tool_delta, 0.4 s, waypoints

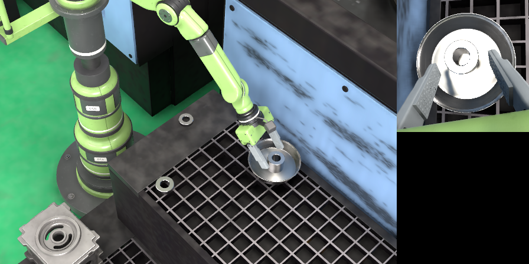R 217 1521 1063, 48 82 -32, -56 0 -83, 72. Camera 1575, 1 80 60, 100 -1 0

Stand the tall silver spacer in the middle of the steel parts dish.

R509500414500500500500
